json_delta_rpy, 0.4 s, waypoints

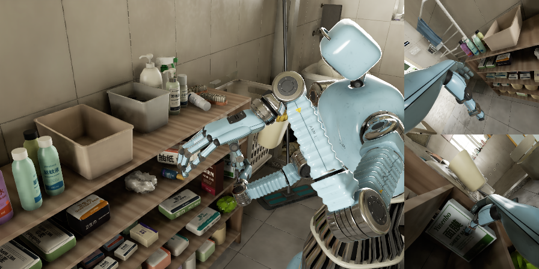R 360 -494 77, 60 -80 0, -80 -60 0, 25, tips 17 65 127, 25 107 128, 7 106 128, -11 107 122, -28 109 107. L 599 225 517, 0 0 -100, -100 0 0, 108, tips 16 -23 126, 25 -155 127, 6 -155 127, -11 -156 122, -28 -156 103. Camera 734 925 953, -14 -88 -45, -99 15 1

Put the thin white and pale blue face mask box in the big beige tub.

{"right": {"position": {"x": -107.1, "y": 118.7, "z": 18.8}, "rotation": {"roll": -2.5, "pitch": 0.9, "yaw": 1.6}, "grip": 0.10, "thumb": {"thumb_x": -0.1, "thumb_y": 16.9, "thumb_z": -3.5}, "index": {"index_x": -1.7, "index_y": -16.5, "index_z": -4.5}, "middle": {"middle_x": -0.4, "middle_y": -9.7, "middle_z": -2.7}, "ring": {"ring_x": 0.1, "ring_y": -2.0, "ring_z": -0.6}, "little": {"little_x": 0.9, "little_y": -1.3, "little_z": -0.1}}, "left": {"position": {"x": -0.2, "y": 0.1, "z": 0.1}}}
